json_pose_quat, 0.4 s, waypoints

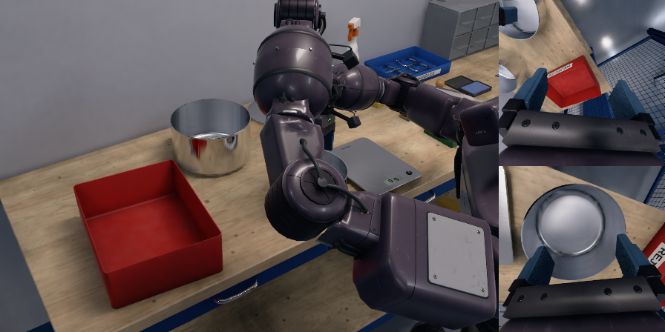R 493 -293 176, -5 26 -96, 31 92 23, 94. L 532 -30 446, 0 0 -100, 0 100 0, 94. Camera 425 855 930, 17 -80 -58, -98 -21 -1
{"right": {"position": [0.493, -0.293, 0.176], "rotation": [0.046, -0.153, -0.979, -0.124], "gripper": 0.094}, "left": {"position": [0.532, -0.030, 0.446], "rotation": [0.001, 0.000, 1.000, 0.001], "gripper": 0.094}}

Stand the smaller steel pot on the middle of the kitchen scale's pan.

{"right": {"position": [0.534, -0.201, 0.181], "rotation": [0.001, -0.132, -0.991, -0.001]}}
